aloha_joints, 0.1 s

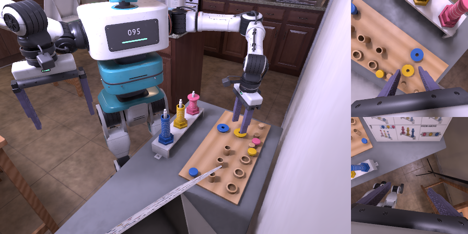R joints -27 127 40 111 -57 85 -140, 393 -299 247, 0 0 -100, 0 -100 0, 128. L joints 94 51 -101 94 92 -82 -63, 489 285 61, -1 -1 -100, -96 26 1, 62. Torso joints 378. Base. Camera 960 -245 626, -69 36 -62, 46 89 0
[1.639, 0.898, -1.768, 1.643, 1.613, -1.427, -1.101, 0.48, -0.472, 2.219, 0.699, 1.933, -0.997, 1.481, -2.435, 1.00, 0.378, 0.000, 0.000, 0.000]

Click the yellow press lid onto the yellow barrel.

[1.612, 0.885, -1.772, 1.602, 1.592, -1.398, -1.126, 0.48, -0.472, 2.219, 0.699, 1.933, -0.997, 1.481, -2.435, 1.00, 0.378, 0.000, 0.000, 0.000]
